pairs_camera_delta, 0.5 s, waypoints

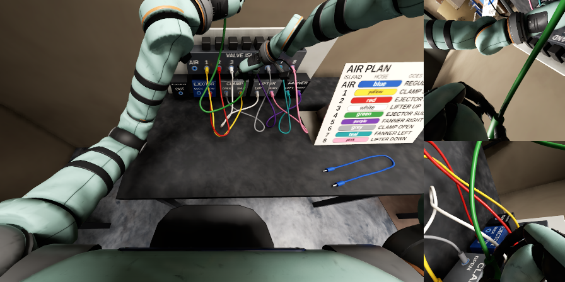R 125 -242 545, 6 8 100, -100 1 6, 2, tips 16 28 90, 16 48 91, 6 38 53. L 31 -337 318, 4 -89 45, -99 1 12, 3, tips 16 -27 90, 16 -48 91, 5 -38 52. Base. Head 0 52. Camera 520, 0 -52 -86

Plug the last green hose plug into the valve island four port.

R: position x=+0 y=+6 z=-12 rotation rx=+0.6 ry=+0.0 rz=+0.0 grip=-2 thumb thumb_x=+1 thumb_y=+16 thumb_z=-9 index index_x=+3 index_y=-15 index_z=-10 middle middle_x=+0 middle_y=+0 middle_z=+0 | L: position x=+0 y=+9 z=-13 rotation rx=+0.7 ry=+0.0 rz=+0.0 grip=-3 thumb thumb_x=+1 thumb_y=-7 thumb_z=-2 index index_x=+1 index_y=+6 index_z=-3 middle middle_x=+0 middle_y=+0 middle_z=+0 | base forward=+8 left=+0 turn_left=-0.1
